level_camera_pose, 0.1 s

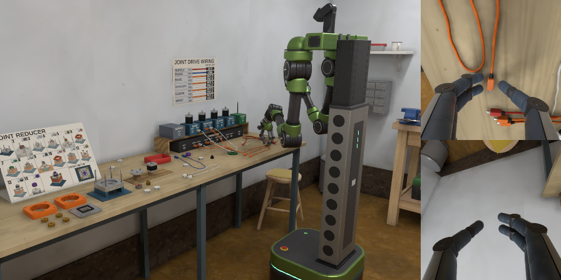R 627 352 2766, -23 60 77, -87 23 -44, 25, tips 0 -21 145, 12 20 146, -12 20 146. L 371 594 2390, 4 100 3, -60 0 80, 24, tips 0 21 145, 12 -20 147, -12 -20 146. Base. Camera 1443, 0 24 97, 100 0 0
R657588942477560577413523456025t500500500i500500500m500500500 L593649848504600503440500580024t500500500i500500500m500500500 B500500500

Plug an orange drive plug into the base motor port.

R657588942477560577413523456024 L593651848504600503441500581025t500501500i500499500m500499500
